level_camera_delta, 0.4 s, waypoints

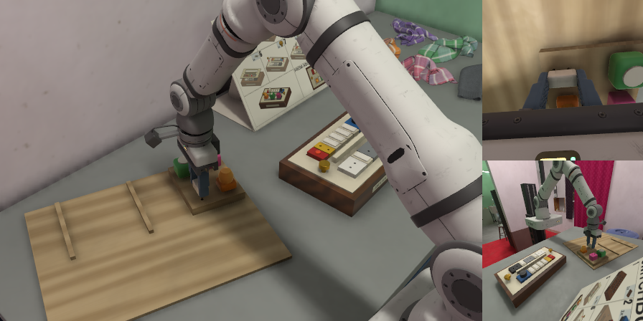R -96 728 833, 0 100 0, -43 0 90, 37. Base. Camera 788, -1 62 78, 100 1 0

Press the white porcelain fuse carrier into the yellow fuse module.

R550441521500489500488 B500500500
